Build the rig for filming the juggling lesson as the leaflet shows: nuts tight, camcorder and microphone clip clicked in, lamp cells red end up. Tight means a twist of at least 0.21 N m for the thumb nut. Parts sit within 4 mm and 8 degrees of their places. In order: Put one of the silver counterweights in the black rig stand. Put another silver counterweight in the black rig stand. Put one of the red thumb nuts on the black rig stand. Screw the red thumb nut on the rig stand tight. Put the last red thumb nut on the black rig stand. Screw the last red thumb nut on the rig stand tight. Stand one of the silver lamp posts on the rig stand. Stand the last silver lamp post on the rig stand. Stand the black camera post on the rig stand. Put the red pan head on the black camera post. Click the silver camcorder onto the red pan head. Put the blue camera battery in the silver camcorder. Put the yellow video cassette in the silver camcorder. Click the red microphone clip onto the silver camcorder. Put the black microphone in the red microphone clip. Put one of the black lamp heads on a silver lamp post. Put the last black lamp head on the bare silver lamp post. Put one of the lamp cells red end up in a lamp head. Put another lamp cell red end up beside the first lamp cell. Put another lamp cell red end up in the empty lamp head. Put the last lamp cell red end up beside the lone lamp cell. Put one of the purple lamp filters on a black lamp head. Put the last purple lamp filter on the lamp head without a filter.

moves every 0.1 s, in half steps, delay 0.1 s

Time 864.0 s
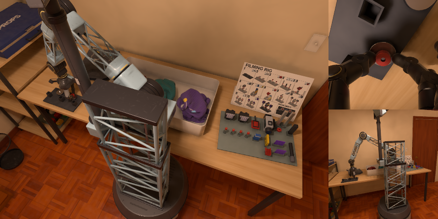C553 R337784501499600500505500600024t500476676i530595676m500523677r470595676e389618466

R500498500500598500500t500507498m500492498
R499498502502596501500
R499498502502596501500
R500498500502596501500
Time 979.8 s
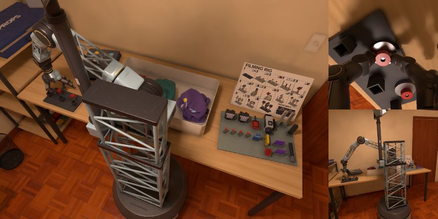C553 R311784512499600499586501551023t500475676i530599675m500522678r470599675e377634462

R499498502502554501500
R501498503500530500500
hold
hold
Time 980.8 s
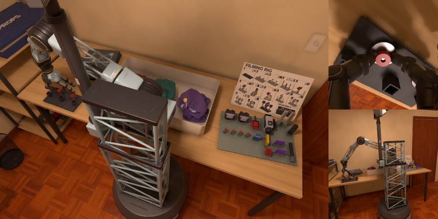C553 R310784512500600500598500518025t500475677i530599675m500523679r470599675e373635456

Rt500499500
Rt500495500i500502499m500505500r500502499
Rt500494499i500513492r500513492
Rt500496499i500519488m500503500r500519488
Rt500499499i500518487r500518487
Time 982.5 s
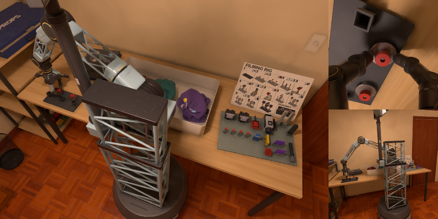C553 R310784512500600500498500600035t500470676i530625657m500528678r470624657e383634472

R502500501500402500500
R499500497498402499500
R501500498498404499500
R501498503500404500500
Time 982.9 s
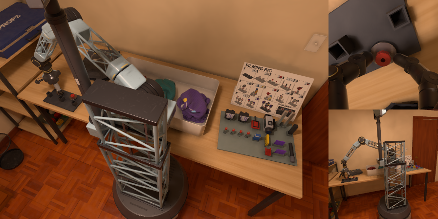C553 R310784512500600500433500575035t500470676i530625657m500528678r470624657e388635480

R500498500499414502500
R501498498500434500500
R503500499498460499500
R501502498500482500500
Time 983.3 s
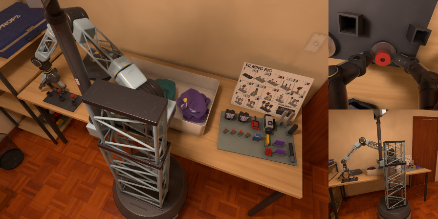C553 R310783513500600500403500523035t500470676i530625657m500528678r470624657e392637487

hold
hold
hold
R502498501t500504500m500496500
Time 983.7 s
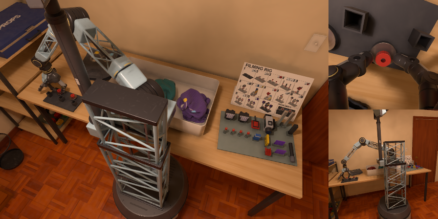C553 R310784512500600500401500515035t500470676i530625657m500528678r470624657e393637488

Rt500505500m500494500
Rt500505500m500494500
R500500500t500505500m500494500
Rt500505500m500499499
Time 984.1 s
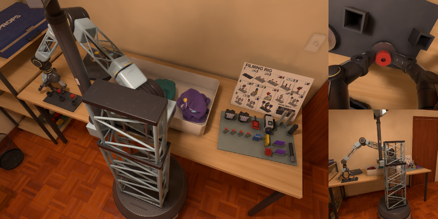C553 R310784512500600500401500516026t500474676i530625657m500523679r470624657e393637488

Rt500501499m500496498
Rt500504498i500497503m500492497r500497503
Rt500506497i500493506m500487496r500493506
R500500500500510500500i500493506r500493506
R500498500500528500500t500506498i500492506r500492506
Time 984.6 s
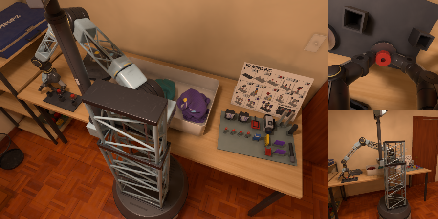C553 R310784512500600500401500516023t500476676i530622659m500522678r470622660e393637488

R500498500500552500500i500492506r500492506
R501498498500576500500i500492506m500489497r500492506
R501498498500592500500i500492505r500492505
R501498498500598500500i500492505r500492505
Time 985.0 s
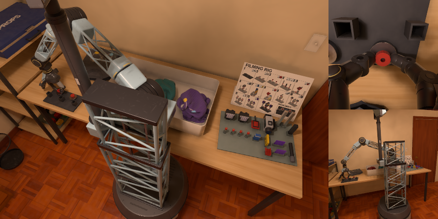C553 R310784512500600500412500548023t500475675i530612667m500521678r470612667e390636484

R501498498500598500500i500492505r500493504
R501500498500598500500i500492505r500493504
R500500500500598500500
R502498501500598500500
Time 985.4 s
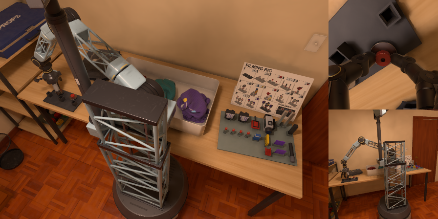C553 R310784512500600500464500593023t500475675i530602673m500522678r470603673e385634476

R502498501500596500500i500499500r500497501
R500498500502596501500
R500498500502598501500t500507498r500497501
R500498500500598500500i500498501m500490497r500496501
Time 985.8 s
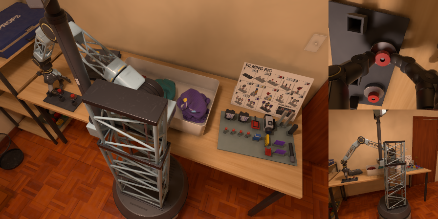C553 R311784513500600500533501594023t500475676i530599675m500521678r470598675e381634469

R500500500500598500500
R500500500500596500500
R502498501500586500500
R501498503501566498500
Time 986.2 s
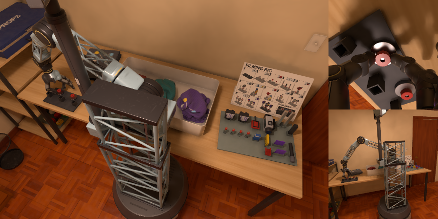C553 R311784512499600500586501551023t500475676i530597676m500521678r470594676e376634460

R501500503501542498500
hold
R502498501502504501500
hold
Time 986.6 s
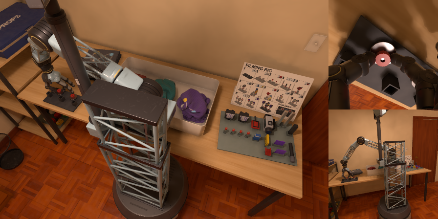C553 R311784512500600500598500519023t500475676i530597676m500521678r470594676e373635456

hold
R501500503t500503499m500495498
Rt500501500m500499500
Rt500499500m500501500
hold
